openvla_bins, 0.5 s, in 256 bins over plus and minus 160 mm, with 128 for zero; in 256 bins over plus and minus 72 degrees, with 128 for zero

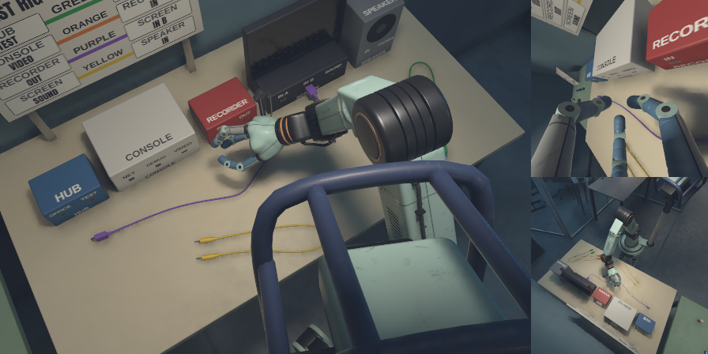R -95 -62 1126, -86 20 47, 51 49 71, 26, tips 0 -21 146, 18 10 147, -18 11 147. Base. Camera 1113, -2 -43 -90

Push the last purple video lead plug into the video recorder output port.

36 182 121 133 117 89 47 128 128 128 128 128 128 128 128 128 128 128 128
